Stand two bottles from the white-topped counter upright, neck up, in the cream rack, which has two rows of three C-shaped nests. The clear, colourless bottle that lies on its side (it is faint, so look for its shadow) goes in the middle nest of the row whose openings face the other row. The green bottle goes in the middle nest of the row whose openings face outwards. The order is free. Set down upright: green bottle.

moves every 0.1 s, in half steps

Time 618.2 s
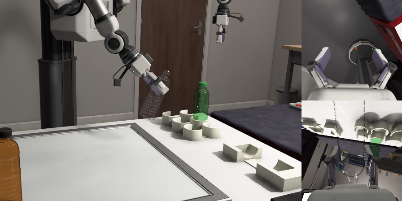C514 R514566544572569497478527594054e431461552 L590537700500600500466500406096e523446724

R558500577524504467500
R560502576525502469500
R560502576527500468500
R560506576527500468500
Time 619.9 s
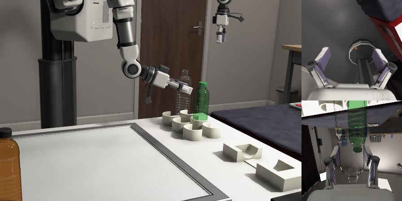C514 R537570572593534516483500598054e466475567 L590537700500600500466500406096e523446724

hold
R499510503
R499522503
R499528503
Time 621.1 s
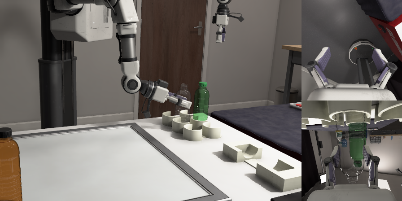C514 R537583572593534516483500598054e471488570 L590537700500600500466500406096e523446724

hold
hold
R498502501501500502518
hold
hold
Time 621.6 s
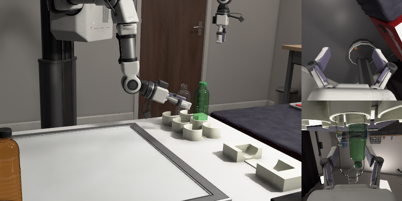C514 R537584571592535516483500598072e471488570 L590537700500600500466500406096e523447724

hold
R490488502
R478476501
R468462497
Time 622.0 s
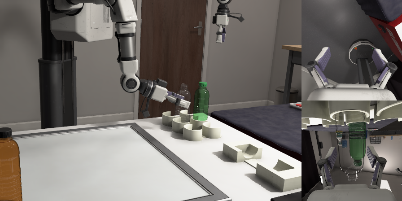C514 R535582571592535516483500599072e470486568 L590537700500600500466500406096e523446724

R457448493
R447438491499500498524
R440430490
R437428492
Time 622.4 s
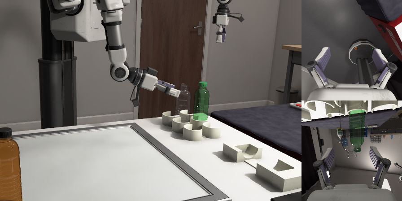C514 R525570569593534515484500599093e456475559 L590537700500600500466500406096e523446725

R439430493
R446438494
R455448494
R471464498
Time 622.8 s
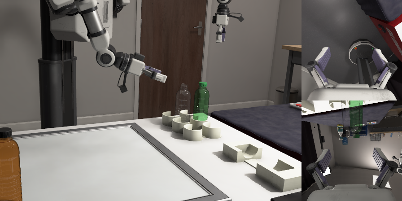C514 R514558567593534515484500599096e432468550 L590537700500600500466500406096e523446725

R485480500
hold
hold
hold
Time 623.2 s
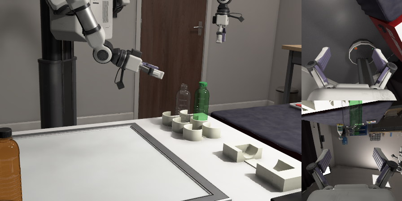C514 R512556567593534516483500599096e427467548 L590537700500600500466500406096e524447724

hold
hold
hold
R497496503
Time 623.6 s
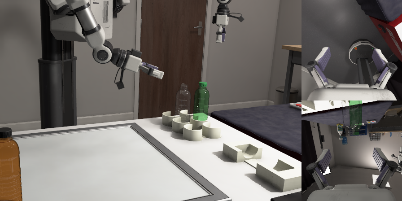C514 R512556567593534516483500599096e426467548 L590537700500600500466500406096e523446724

hold
hold
hold
hold
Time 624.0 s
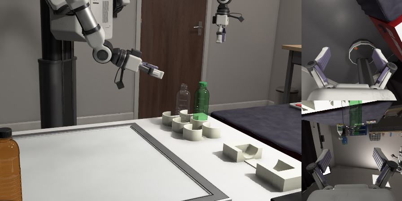C514 R512556567593534516483500599096e426467548 L590537700500600500466500406096e523447724

hold
hold
hold
hold
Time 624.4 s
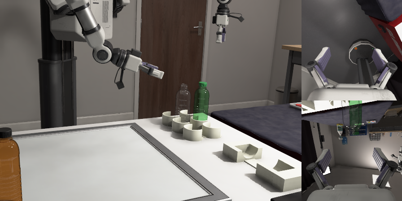C514 R512556567593534516483500599096e426467548 L590537700500600500466500406096e523447724

done
